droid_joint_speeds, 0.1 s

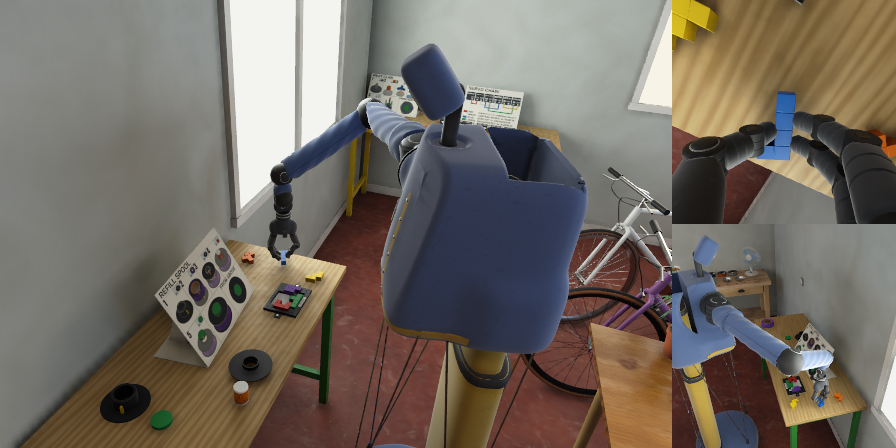R joints 79 77 -111 106 -60 -11 105, 548 -600 54, 0 0 -100, 98 19 0, 15, tips 0 -19 176, 15 18 178, -15 18 178. Torso joints 886. Base. Camera 271 1143 1230, 3 -86 -50, -100 -6 5

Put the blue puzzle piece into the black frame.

[0.01, 0.01, 0.01, -0.01, -0.02, 0.01, -0.01, 1.00, 0.000, 0.000, 0.000, 0.000, 0.000, 0.000, 0.000, 0.000, 0.000, 0.000, 0.000, 0.000, 0.00]
